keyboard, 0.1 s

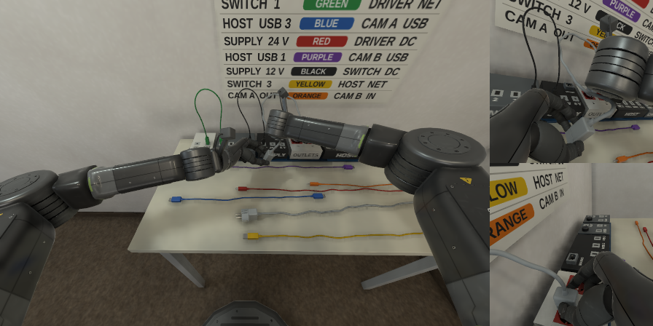R 216 367 544, 9 72 69, 100 -8 -4, 8, tips 16 30 124, 16 61 126, 6 45 63, -10 43 56, -22 42 50. L 64 352 378, 86 52 3, 1 4 -100, 19, tips 15 -29 124, 24 -63 125, 5 -63 125, -10 -43 56, -22 -42 51. Base. Head 0 35. Camera 465, 0 70 71, 100 0 0

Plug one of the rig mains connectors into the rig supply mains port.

R> r1 q1 x8 L> x15
